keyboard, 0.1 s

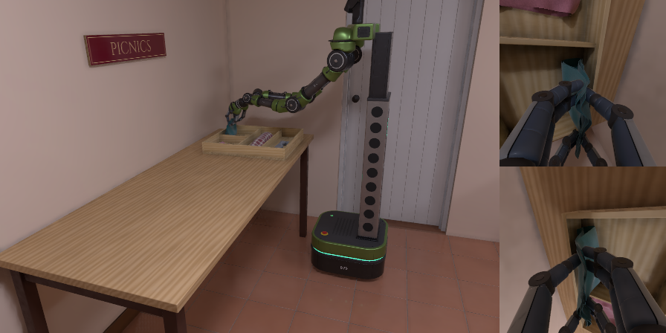R -113 596 2641, -40 91 9, 86 41 -30, 0, tips 0 -10 146, 12 7 148, -12 6 148. L -156 595 2530, -37 91 21, -84 -42 34, 0, tips 0 6 146, 12 -7 148, -12 -7 148. Base. Camera 726, -1 34 94, 100 3 0

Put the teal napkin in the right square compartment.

R> d5 f5 s1 L> d4 f4 s2
